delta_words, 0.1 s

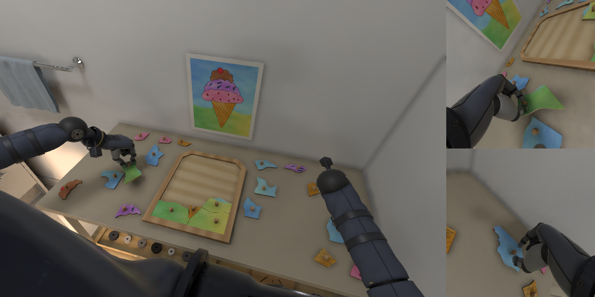R 382 608 333, 0 100 0, 100 0 -8, 11, tips 15 29 124, 15 65 126, 6 44 74, -10 40 66, -21 39 59. L -325 601 553, 0 100 0, -75 0 -66, 0, tips 17 -36 124, 18 -56 126, 6 -45 63, -10 -44 56, -22 -41 51. Base. Camera 656, 2 68 73, 100 -4 0

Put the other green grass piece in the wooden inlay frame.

R right 0 open 1t500500500i500499500m500500499r500500499l500500499 L right 14 up 21 near 9 ccw 4t503478491i502522490m500500500r500500500l500500500 B500500500
